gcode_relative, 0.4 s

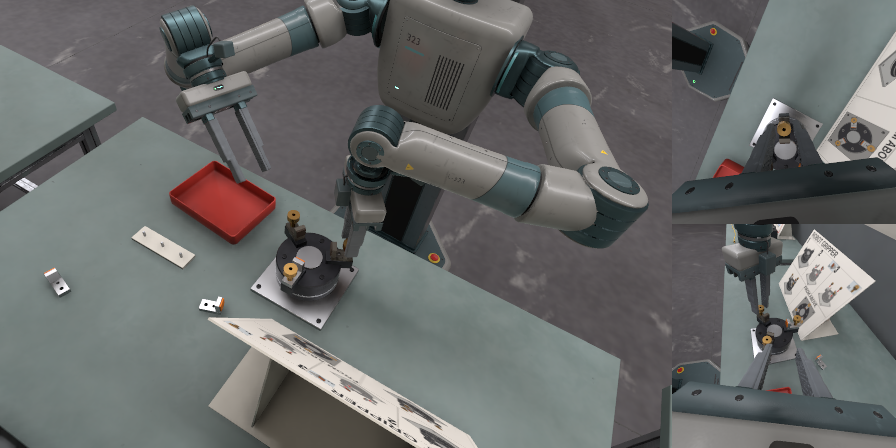R 613 -141 226, 22 70 -67, 95 -30 0, 44. L 587 71 147, 0 0 -100, 78 63 0, 33. Base. Camera 1063 237 805, -58 -25 -77, -52 84 12

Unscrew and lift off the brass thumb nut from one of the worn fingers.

T2 G91 G1 X0.2 Y0.5 Z0.1 A0.0 B0.0 C-47.6 S32.8
